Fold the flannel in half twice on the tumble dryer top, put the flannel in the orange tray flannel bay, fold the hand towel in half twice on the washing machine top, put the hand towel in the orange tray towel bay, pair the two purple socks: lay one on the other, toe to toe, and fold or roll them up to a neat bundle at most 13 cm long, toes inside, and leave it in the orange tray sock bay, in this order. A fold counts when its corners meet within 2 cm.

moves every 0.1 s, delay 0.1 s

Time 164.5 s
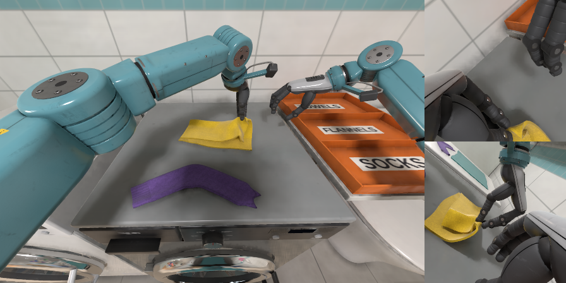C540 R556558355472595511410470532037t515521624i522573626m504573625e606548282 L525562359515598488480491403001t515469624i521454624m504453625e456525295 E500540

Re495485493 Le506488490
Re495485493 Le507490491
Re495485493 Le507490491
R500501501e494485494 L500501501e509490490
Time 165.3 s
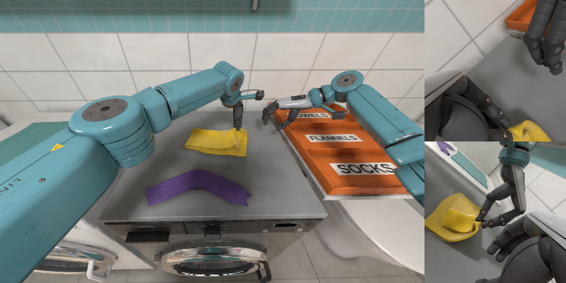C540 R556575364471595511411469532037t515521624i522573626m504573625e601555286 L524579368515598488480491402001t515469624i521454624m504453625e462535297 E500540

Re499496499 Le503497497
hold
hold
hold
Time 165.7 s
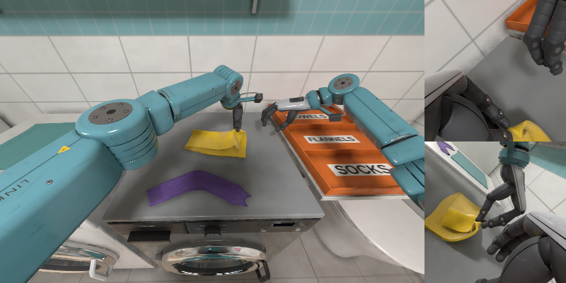C540 R556576365472595512411469532037t515521624i522573626m504573625e601555287 L525580369515598489480492402001t515469624i521454624m504453625e463535297 E500540

hold
hold
L500499500501499501500
L500500501
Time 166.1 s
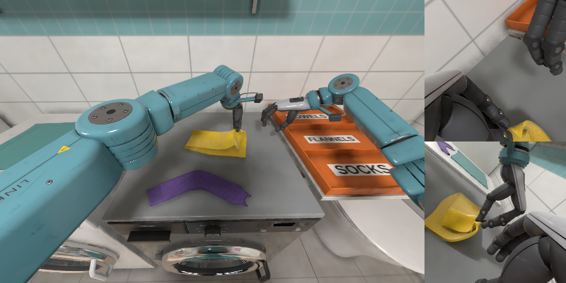C540 R556576365472595512410469532037t515521624i522573626m504573625e601555287 L524580369514598489480492402001t515469624i521454624m504453625e463535297 E500540

L501501502502500501500
L501502503503500502500
L501502503503500502500
L502502503503500502500
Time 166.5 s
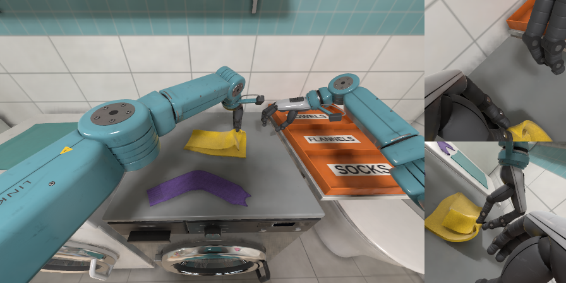C540 R556576365472595512410469532037t515521624i522573626m504573625e601555287 L525581370512599493481495402001t515469624i521454624m504453625e464535297 E500540

L502503502504500502500
L502504502504500503500
L500504503504500503500
L501503502504500502500
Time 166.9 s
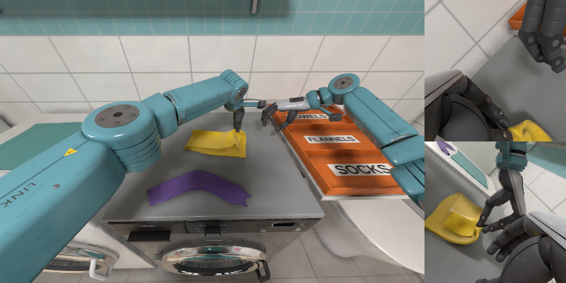C540 R556576365472595512410469532037t515521624i522573626m504573625e601555287 L525582371508600498481500402001t515469624i521454624m504453625e465536296 E500540

L500503502504500502500
L501503502504500502500
L501503502503500503500
L501504501503500503500
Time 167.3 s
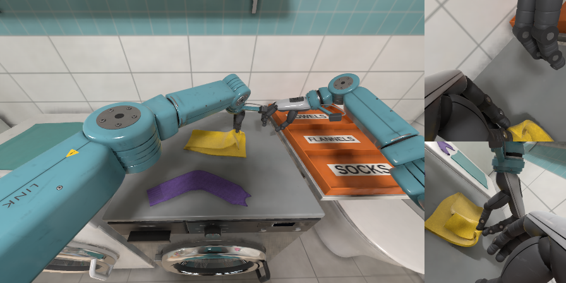C540 R556576365472595512410469532037t515521624i522573626m504573625e601555287 L525584373505600503481504402001t515469624i521454624m504453625e465537296 E500540

L501504501503499502500
L500503500503499502500e498505501
L501502500503500502500
L500501500
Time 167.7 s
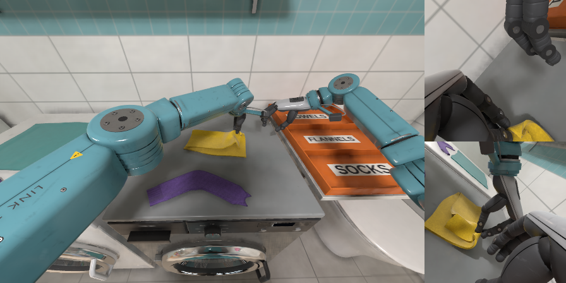C540 R556576365472595512410469532037t515521624i522573626m504573625e601555287 L525585373502600508481508402001t515469624i521454624m504453625e465538296 E500540

hold
hold
hold
Lt504465486i497520489m501511493
L500501500501500500500t503474491i498510494m501504496
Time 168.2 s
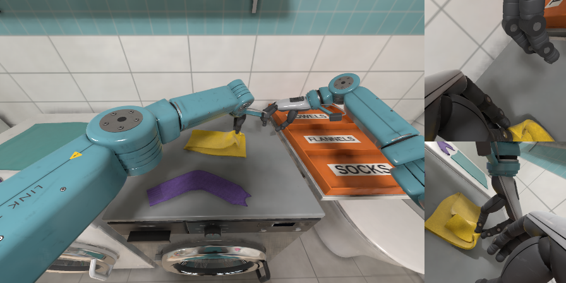C540 R556576365472595512410469532037t515521624i522573626m504573625e601555287 L525585373501600508481508402001t515469624i521454624m504453626e465538296 E500540

Lt501493497i500492500m500488500
L500502501501500500500t500506500i500481502m499480500
L500502501502500500500t499509500i497478501
L500502501t500512501i499480500m500486499
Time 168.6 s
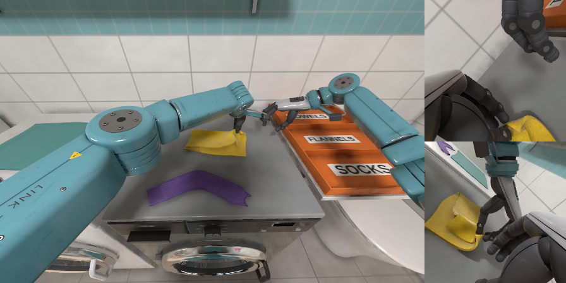C540 R556576365472595512410469532037t515521624i522573626m504573625e601555287 L525586373501599510481511402019t515471624i522438626m504435626e464538297 E500540

L500502501501501499500t500506501i498491500m500494500
L500502501501501499500t500502500i499498500
L500501501502500500500e497505501
L500501501
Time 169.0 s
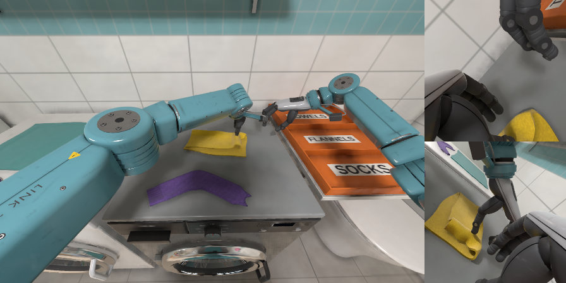C540 R556576365472595512410469532037t515521624i522573626m504573625e601555287 L526586374502599513480513403032t515477624i521430625m504429626e463539297 E500540

L500501501501500500500m500501500
hold
L500500501
hold
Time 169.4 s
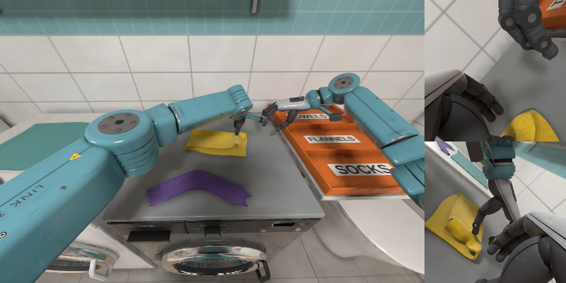C540 R556576365472595512410469532037t515521624i522573626m504573625e601555287 L525586374502599513480514403031t515477624i521430625m504430626e463540297 E500540

hold
hold
hold
L500493501
L499485503499501500500
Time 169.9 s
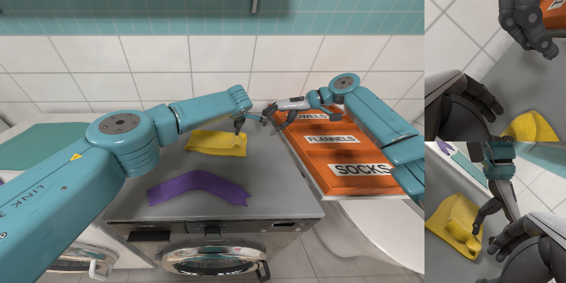C540 R556576365472595512410469532037t515521624i522573626m504573625e601555287 L526585374502599513480514403031t515477624i521430625m504430626e463540297 E500540

L499475504497502500500
L496469504496503500500
L487470500495507501500
L475476495495511501500
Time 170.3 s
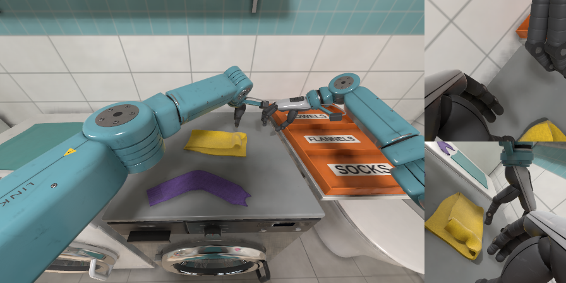C540 R556576365472595512411469532037t515521624i522573626m504573625e601555287 L523574375502600508475508404031t515477624i521430625m504430626e464534297 E500540

L464482490496512501500
L458487487496512501500
L455492487496511502500
L455496487496511501500e448499501
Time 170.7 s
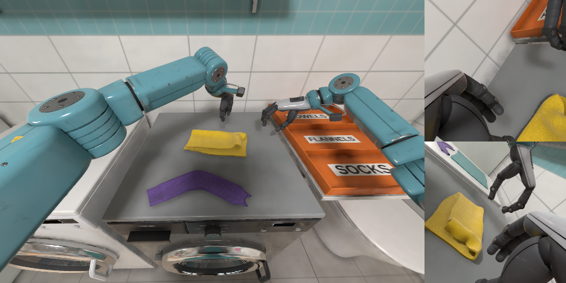C540 R556576365472595512411469532037t515521624i522573626m504573625e601555287 L506568370501600503458503409031t515477624i521430625m504430626e441532301 E500540

L455499488497511501500
L454499489499512500500
L454501489499512500500
L456502489499512500500
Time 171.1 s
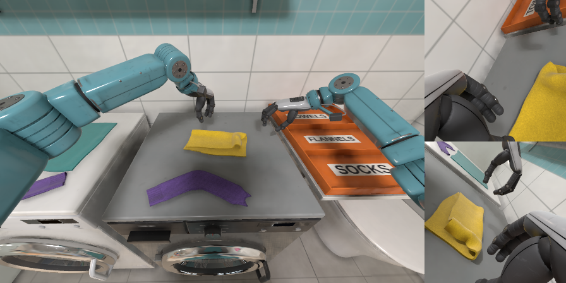C540 R556576365472595512411469532037t515521624i522573626m504573625e601555287 L487567365501600501444501417031t515477624i521430625m504430626e420534298 E500540

L460502491499511500500
L464503493499509500500
L472503494499506501500e479502491
L480502495499504501500
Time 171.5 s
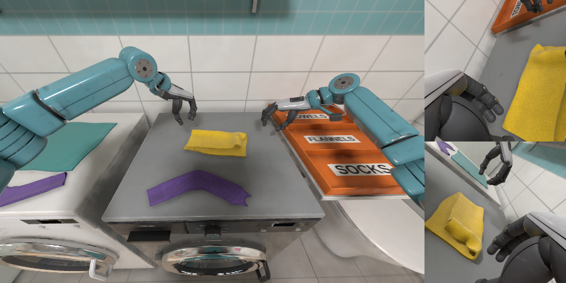C540 R556576365472595512410469532037t515521624i522573626m504573625e601555287 L472568362500600500433501426031t515477624i521430625m504430626e407537294 E500540

L490500498500503500500
hold
hold
hold
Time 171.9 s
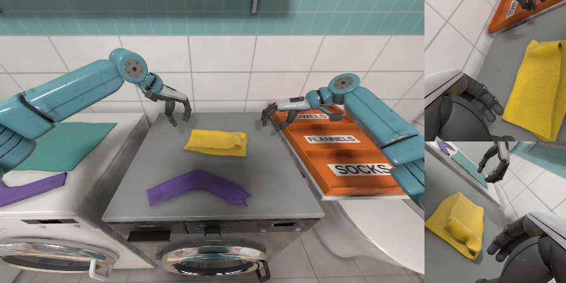C540 R556576365472595512410469532037t515521624i522573626m504573625e601555287 L470568362500600500431501428031t515477624i521430625m504430626e405537293 E500540

hold
Re504493499
Re507487497
Re508484497
Re507484498
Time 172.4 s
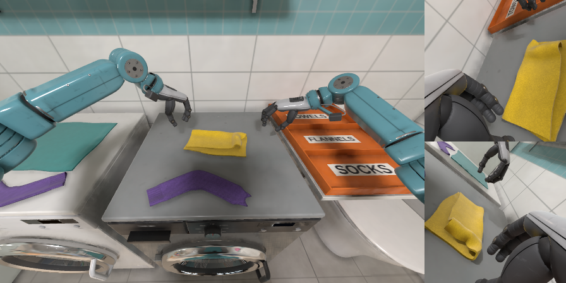C540 R556576365472595512410469532037t515521624i522573626m504573625e603550286 L470568362500600500431501427031t515477624i521430625m504430626e405537293 E500540

Re506484498
Re504484498
Re503484498
Re502484499
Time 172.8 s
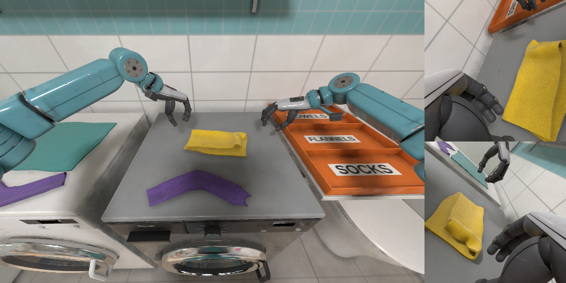C540 R556576365472595512410469532037t515521624i522573626m504573625e605543285 L470568362500600500431501427031t515477624i521430625m504430626e405537293 E500540

Re501484499
Re500484499
Re500485500
hold
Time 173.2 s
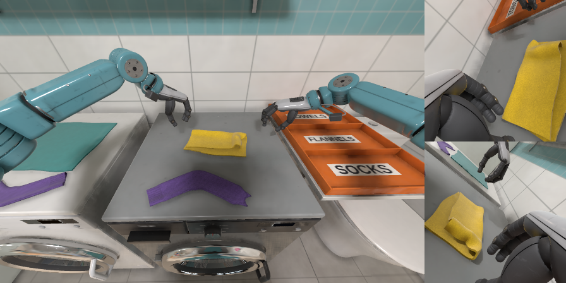C540 R556576365472595512411469532037t515521624i522573626m504573625e605537285 L470568362500600500431501427031t515477624i521430625m504430626e405537293 E500540

hold
hold
hold
hold
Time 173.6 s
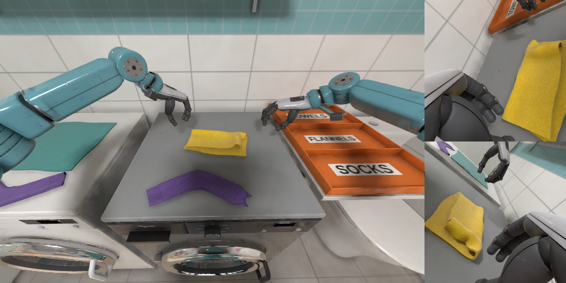C540 R556575365472595512411469532037t515521624i522573626m504573625e605536285 L470567361500600500431501427031t515477624i521430625m504430626e405537293 E500540

hold
hold
Re500509500
Re500516500
Re500517500
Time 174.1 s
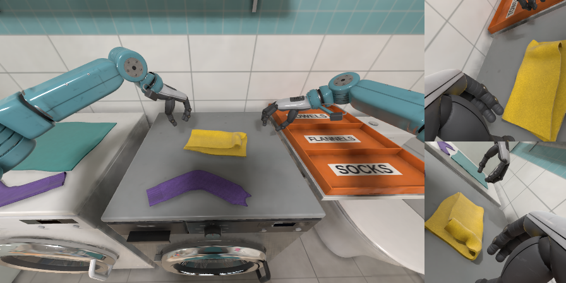C540 R556576365472595512410469532037t515521624i522573626m504573625e605539285 L470568362500600500431501427031t515477624i521430625m504430626e405537293 E500540

Re499516501
Re498517501
Re496517501
Re495517501
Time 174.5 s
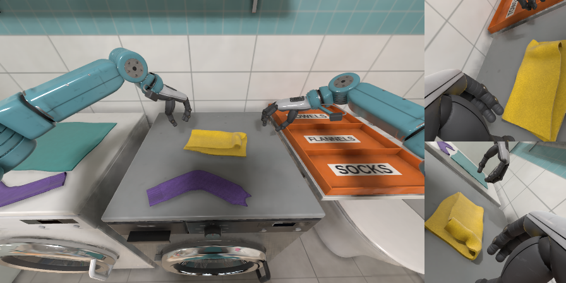C540 R556576365472595512410469532037t515521624i522573626m504573625e604546285 L470568362500600500431501427031t515477624i521430625m504430626e405537293 E500540

R500500500e495516502
Re494516502
Re492516502 L500500500
Re491516503
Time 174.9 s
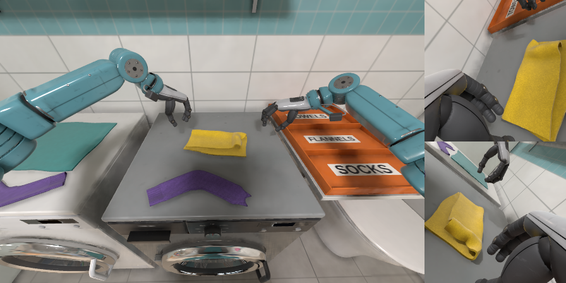C540 R556576365472595512411469532037t515521624i522573626m504573625e602553286 L470568362500600500431501427031t515477624i521430625m504430626e405537293 E500540

R499500499e492515502
R497500499500502500500
R495499497501505501500e503511494
R493498494501508501500
